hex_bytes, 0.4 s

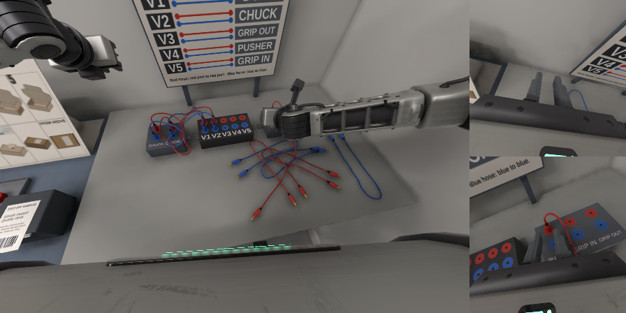R 139 376 424, 0 56 83, 100 0 -1, 23. L -330 222 427, -18 64 74, 97 0 23, 23. Base. Head -3 57. Camera 462, 0 84 54, 100 0 0

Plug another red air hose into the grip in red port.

7B18004B88753F478ACB2800800800800800800CB2800800800800800
